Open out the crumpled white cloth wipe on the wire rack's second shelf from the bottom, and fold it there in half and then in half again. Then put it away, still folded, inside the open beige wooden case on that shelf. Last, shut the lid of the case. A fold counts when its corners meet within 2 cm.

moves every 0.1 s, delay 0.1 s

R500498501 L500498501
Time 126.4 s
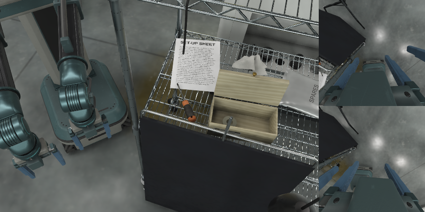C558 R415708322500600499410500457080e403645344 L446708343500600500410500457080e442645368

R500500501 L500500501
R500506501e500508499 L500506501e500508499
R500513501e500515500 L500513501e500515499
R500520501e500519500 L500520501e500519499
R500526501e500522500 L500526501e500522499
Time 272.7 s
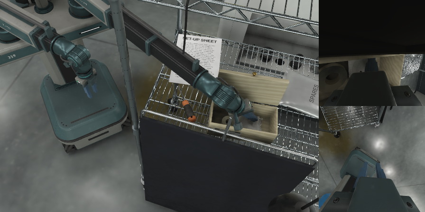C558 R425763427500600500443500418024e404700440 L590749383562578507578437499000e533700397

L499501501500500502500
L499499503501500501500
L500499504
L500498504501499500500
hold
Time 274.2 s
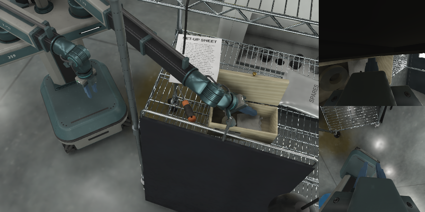C558 R425763427500600500443500418024e404700440 L589742386575566508566425498000e525700400

hold
L507498499502500500500
L515499498504500501500
L518503498506500504500
L516507500507501507500
L511510501505500509500
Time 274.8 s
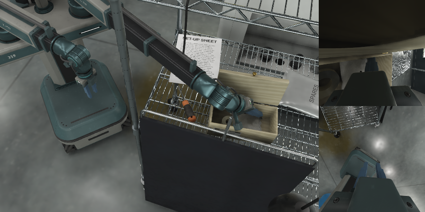C558 R425763427500600500443500418024e404700440 L595743385572568512569428493000e531700396

L505511501502499509500
L501510501500500509500
L499509501499500508500
L499507501498500506500
L499505500498500505500
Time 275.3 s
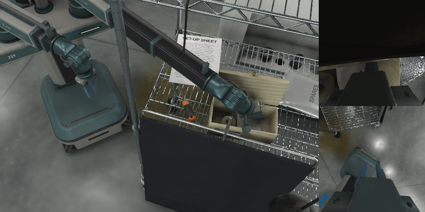C558 R425763427500600500443500418024e404700440 L597750385561578514579440491000e541700394

hold
L500500500500500501500
hold
hold
L500495500501499497500
L500489499502499493500
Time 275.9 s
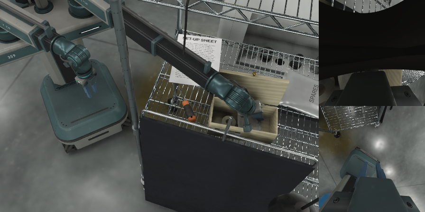C558 R425763427500600500443500418024e404700440 L597750385559580513581442492000e543700395

L498484499502500490500
L495481501500501488500
L489482501496501489500
L483486502493500491500
L481490503493500494500
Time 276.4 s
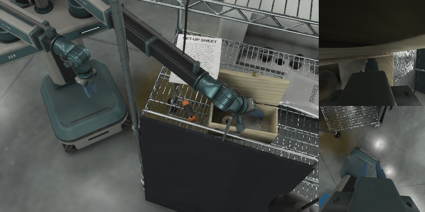C558 R425763427500600500443500418024e404700440 L594743385572568512569428493000e534700395

L483493503494500497500
L489496501
hold
L499498500500500500500
hold
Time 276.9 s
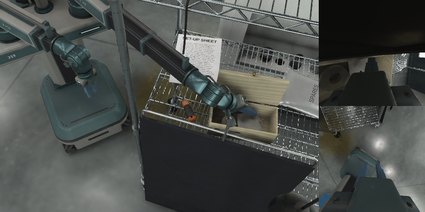C558 R425763427500600500443500418024e404700440 L588742386575566507566425498000e525700400

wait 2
L508498498
L517500495501499501500
L523504494502498504500
L524508494503497506500
L517510496502498508500
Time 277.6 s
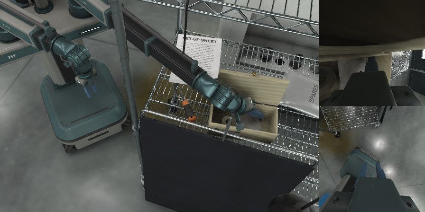C558 R425763427500600500443500418024e404700440 L596743383572568510569428498000e532700396

L508512498500499509500
L502511501499500509500
L499509502499500508500
L498506501499500506500
L498504501499500505500
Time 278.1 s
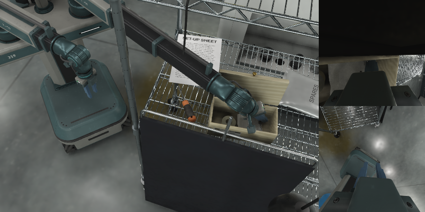C558 R425763427500600500443500418024e404700440 L600750383560579511579439499000e544700393

L498502501
hold
L498499502501499500500
L496499504
L495499505501499501500
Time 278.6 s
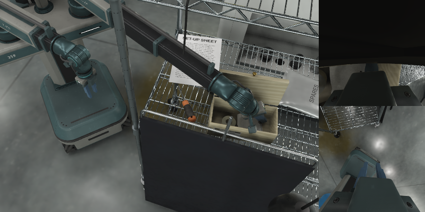C558 R425763427500600500443500418024e404700440 L599751383557581512582442499000e546700394

L496498505502499501500
L497498503
hold
hold
L497498502
L497498503
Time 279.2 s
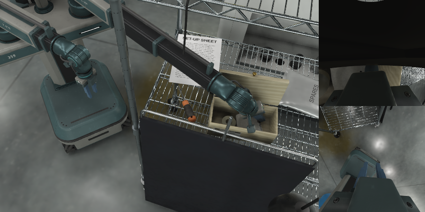C558 R425763427500600500443500418024e404700440 L598751384557581514582442499000e545700394

hold
L498497502501500500500
L499493501501500496500
L499487500501500492500
L497482500502501489500
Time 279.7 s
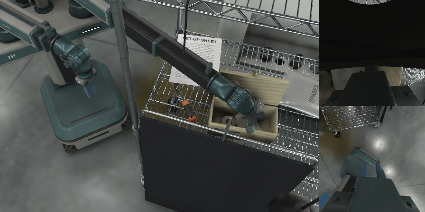C558 R425763427500600500443500418024e404700440 L598750385559579514580441499000e543700394

L494480500502502488500
L488482501499503489500
L482486503496503492500
L480490504495503495500
L482494503496502497500
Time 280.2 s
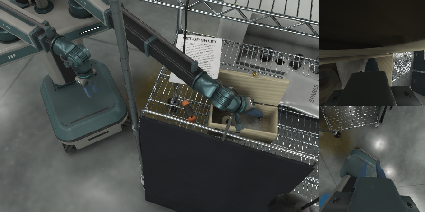C558 R425763427500600500443500418024e404700440 L593743385573567511568427496000e530700397

L488496502497501499500
hold
L499498500500500500500
hold
L500498500501500500500
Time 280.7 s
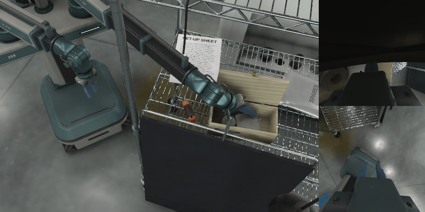C558 R425763427500600500443500418024e404700440 L588742386575566507566425498000e525700400

L507499500506500501500
L514500498512500503500
L515502499514500505500
L511504501513500507500
L506505502508500507500
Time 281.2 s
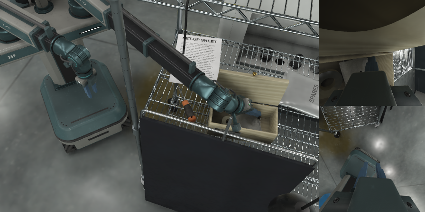C558 R425763427500600500443500418024e404700440 L593743385572567517569429487000e531700394

L502506501504499507500
L500507502500499507500
L499508501498500507500
L499508501497500507500
L499507500498500506500
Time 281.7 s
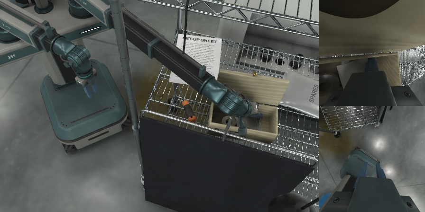C558 R425763427500600500443500418024e404700440 L595747386563575522578440483000e539700391

L499504500498500504500
L499502500499500503500
L499500501
hold
hold
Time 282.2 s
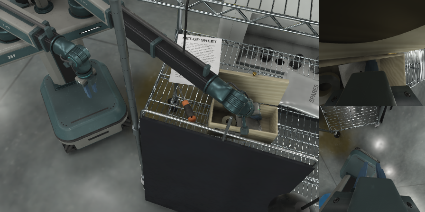C558 R425763427500600500443500418024e404700440 L595750386557580520582445485000e542700392

L500494500499499497500
L499490499498498493500
L497485499497498489500
L495481499495499487500
L491482501492500488500
L486485503490501490500
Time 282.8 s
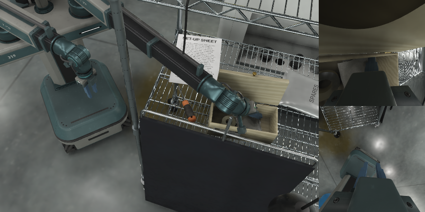C558 R425763427500600500443500418024e404700440 L594745385568572517574433489000e535700393

L484489503491501493500
L485492503493501496500
L490495502496500498500
hold
hold
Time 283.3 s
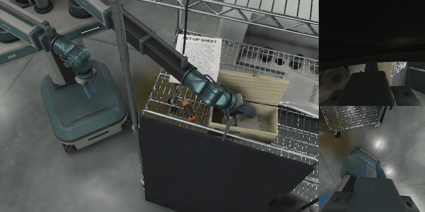C558 R425763427500600500443500418024e404700440 L587741386576565507565424499000e524700401

hold
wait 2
R499497501 L499496500
R499492501e500493500 L499491500e500493500
R499484500e500485500 L499483501e500485500
R499477500e500480500 L499476501e499480501
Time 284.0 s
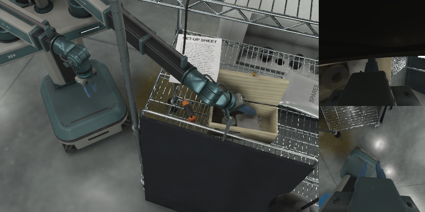C558 R425762427500600500443500418024e404699440 L587740386576565507565424499000e524699400

R499472501e500478500 L499471501e498478500
R499471501e500478500 L499470500e497478500
R499471500e500478500 L499472500e499478500
R499470500e500478500 L499472500e499478500
R499471500e500478500 L499473501e500478500
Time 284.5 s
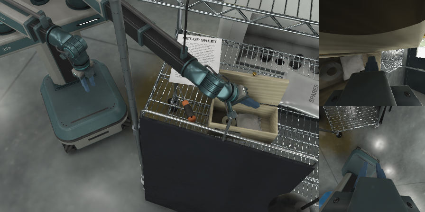C558 R425750427500600500443500418024e404687440 L587727386577564507564423499000e523687400

R499471501e500479500 L499473501e500479501
R499471501e500479500 L500474501e500479500
R500475501e501479500 L500477500e502479500
R500482500e501483500 L499484500e502483500
R499492500
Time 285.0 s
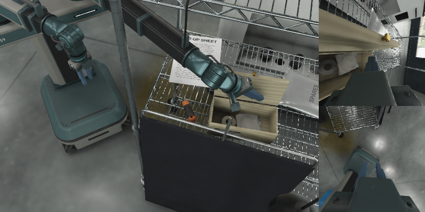C558 R425737427500600500443500418024e404674440 L588715386576564507565424499000e523674400

L499498501
hold
hold
L498503498494503503534
L496506494488506505500
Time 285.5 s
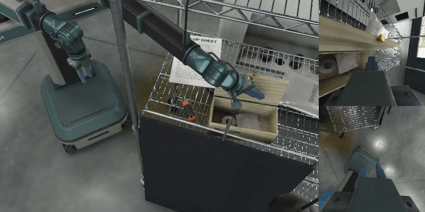C558 R425735427500600500443500418024e404673440 L588714386576565507565424499000e524673401

L490494490485507499500
L483478485483507490500
L478463484486506483500
L478456486489505479500
L480462490486510484500
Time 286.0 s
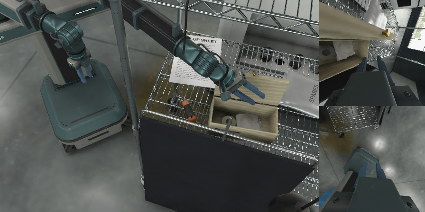C558 R425735427500600500443500418024e404673440 L581708380581555482558419511034e514673410

L485472495483516492500
L491483500485516499500
L496491502488514502500
L499494502491512503500
L499494503493510503500
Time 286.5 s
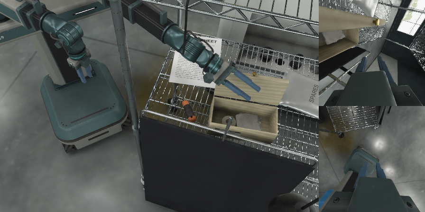C558 R425735427500600500443500418024e404673440 L575696377579537451552417521034e508673426

L499495504494508503500
L499496504494507503500
L499496503495507503500
L499495503495507503500
L499495504495507504500
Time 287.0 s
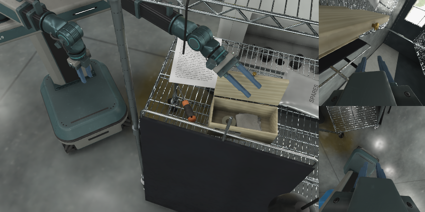C558 R425735427500600500443500418024e404673440 L575694379568534435559423522034e513673436

L498496504494507505500
L499495505494508505500
L500495506493509506500
L501496509492511510500
L501496512491514514500
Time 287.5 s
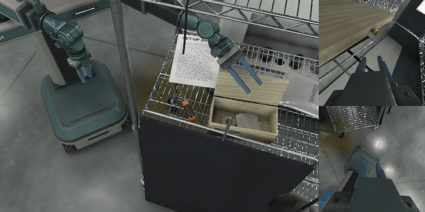C558 R425735427500600500443500418024e404673440 L575693381555532423569431521034e521673445

L502496517490517518500
L503496521491518521500
L505497527493518523500
L506498532496518524500
L506499530499514519500
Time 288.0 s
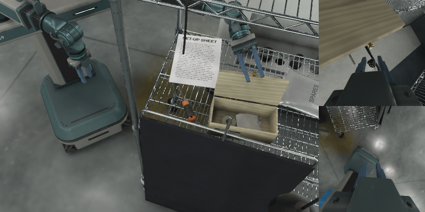C558 R425735427500600500443500418024e404673440 L577692391518530406593463505034e544673461

L504499523500510514500
L500499512501505507500
hold
hold
L499498500
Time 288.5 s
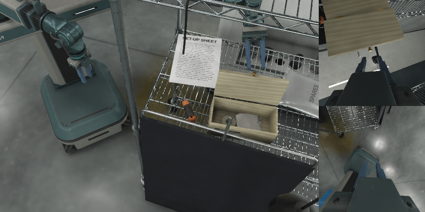C558 R425735427500600500443500418024e404673440 L579692401496531405598483491034e558673470

L499499500
L499502499502500500500
L499505498504500500500
L499509497506500500500
L499512497507500499500
L499510497506500499500
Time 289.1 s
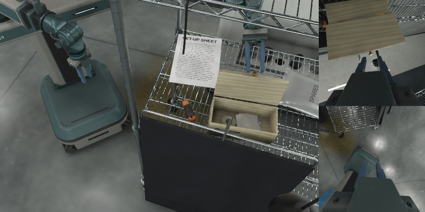C558 R425735427500600500443500418024e404673440 L580696400496537407598484489034e559673468

L499506498504500500500
L499502500502500500500
L499502500
hold
L499501500501500499500
L499501500501500499496
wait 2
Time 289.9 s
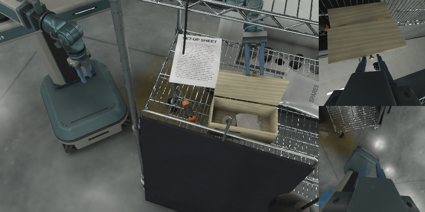C558 R425735427500600500443500418024e404673440 L580699399496541409598485489034e559673466

hold
hold
L500501500501500499496
hold
L501501500501500499496
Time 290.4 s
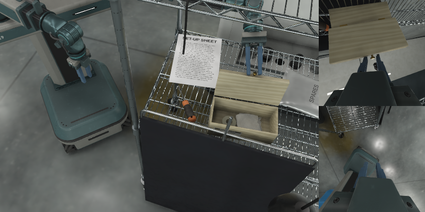C558 R425735427500600500443500418024e404673440 L579699399496542409598485489026e559673466

hold
L501500500501500499496
hold
L500501500501500499496
hold
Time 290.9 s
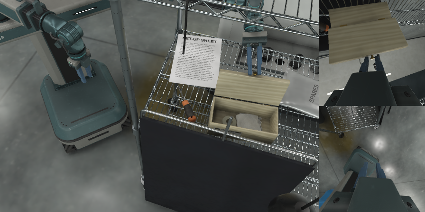C558 R425735427500600500443500418024e404673440 L580699399496542409598485489017e559673466

L499500500501500499496
hold
L498500500501500499496
hold
L497500500501500500497
L497500500501500500497
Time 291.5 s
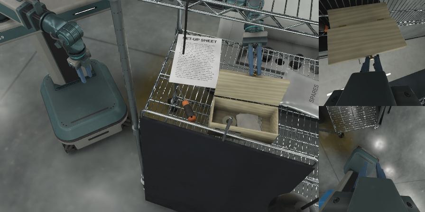C558 R425735427500600500443500418024e404673440 L580699399497542409598484489013e559673466

L497500500501500500497
L497500500501501500497
L497500500501501500497
L497500500501500499497
L497500500501500499497
L497500500501501500506
